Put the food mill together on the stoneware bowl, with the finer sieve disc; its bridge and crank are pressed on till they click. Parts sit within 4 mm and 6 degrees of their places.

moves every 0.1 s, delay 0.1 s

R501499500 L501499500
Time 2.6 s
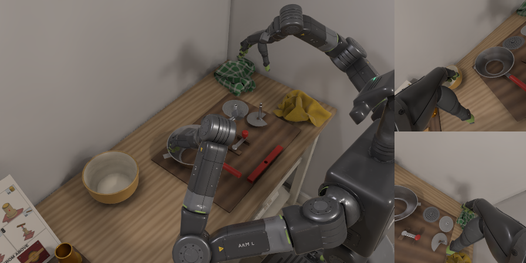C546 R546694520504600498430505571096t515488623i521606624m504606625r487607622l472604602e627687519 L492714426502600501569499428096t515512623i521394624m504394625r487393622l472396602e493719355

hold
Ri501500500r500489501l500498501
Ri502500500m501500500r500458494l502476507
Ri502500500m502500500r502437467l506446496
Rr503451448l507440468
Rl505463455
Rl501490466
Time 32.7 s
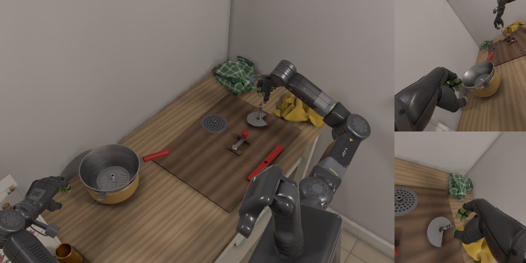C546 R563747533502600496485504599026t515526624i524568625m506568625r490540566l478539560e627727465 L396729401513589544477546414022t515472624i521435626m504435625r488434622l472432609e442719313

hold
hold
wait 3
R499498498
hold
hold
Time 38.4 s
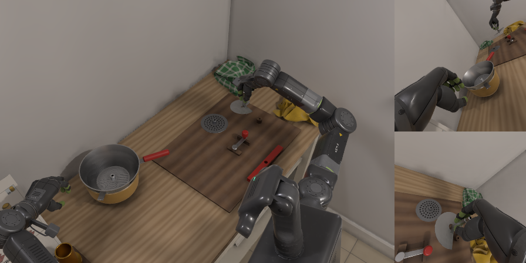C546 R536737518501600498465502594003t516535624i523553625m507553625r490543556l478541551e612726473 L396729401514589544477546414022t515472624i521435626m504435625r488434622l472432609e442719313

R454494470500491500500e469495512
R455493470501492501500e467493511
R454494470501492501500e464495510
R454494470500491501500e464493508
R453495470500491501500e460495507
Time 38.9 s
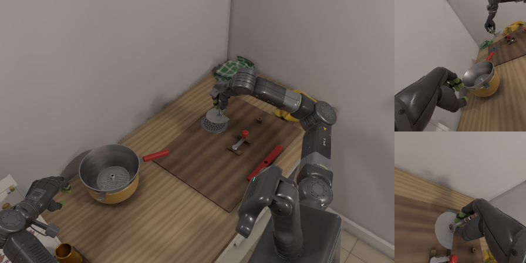C546 R512735503500600499451501587003t516535624i523553625m507553625r490543556l478541551e595723479 L396729401514589544477546414022t515472624i521435626m504435625r488434622l472432609e442719313

R455494471500492501500e461494505
R455494471501492501500
R454491471501491501500
R454492470501491501500
R453493471501492501500
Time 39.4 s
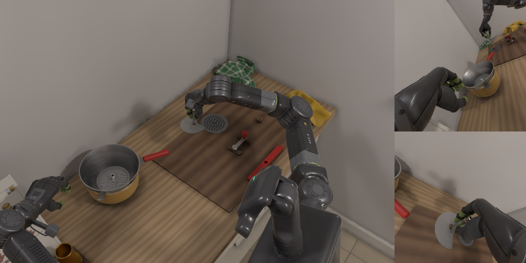C546 R490733490500600500439500579003t516535624i523553625m507553625r490543556l478541551e578720480 L396729401513589544477546414022t515472624i521435626m504435625r488434622l472432609e441719313

R453494471501492501500
R454495470500491501500
R456495470500491501500
R455495469501492502500
R454494470501492502500
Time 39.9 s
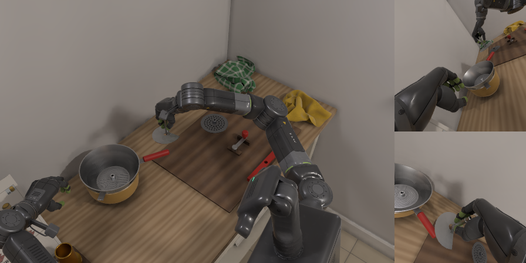C546 R466731475499600500428499569003t516535624i523553625m507553625r490543556l478541551e556717476 L396729401513589544477546414022t515472624i521435626m504435625r488434622l472432609e441719313

R455494472501492501500
R455493472501492501500
R455494472501491501500
R455493472501491502500
R455493473500492502500
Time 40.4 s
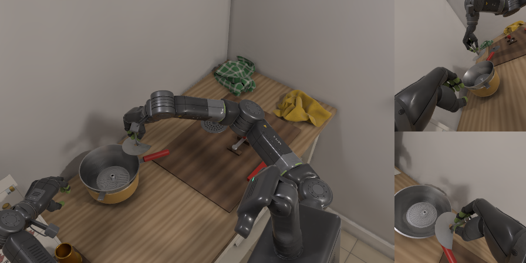C546 R441728460498600501418498557003t516535624i523553625m507553625r490543556l478541551e535713466 L396729401514589544477546414022t515472624i521435626m504435625r488434622l472432609e441719313

R459498474500493502500
R465509478501493501500
R475522485501495501500
R488531493
R497533498
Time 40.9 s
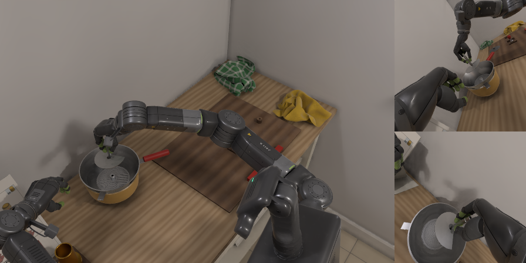C546 R420733447497600501411496546003t516535624i523553625m507553625r490543556l478541551e519714453 L396729400514589544477546415022t515472624i521435626m504435625r488434622l472432609e441719313

R501528500
R502522499
R502516499
R502510500
Rt499512496m499492497
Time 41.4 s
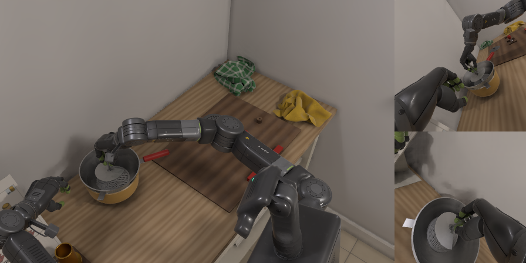C546 R420746447496600501411496546003t516535624i523553625m507553625r490543556l478541551e520720455 L396729400514589544477546414022t515472624i521435626m504435625r488434622l472432609e441719313

hold
hold
hold
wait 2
R502499501
hold
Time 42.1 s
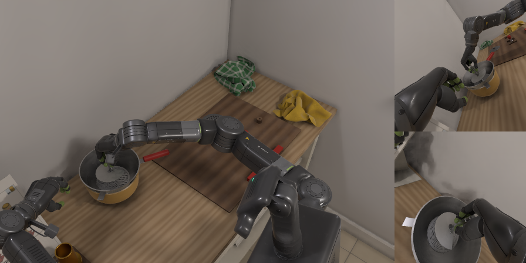C546 R420747447496600501412496546003t515535624i523553625m506553626r490543556l478541551e521721456 L396729400514589544477546414022t515472624i521435626m504435625r488434622l472432609e441719313

Rt499512496i499496499
hold
hold
R502499499
R502501499
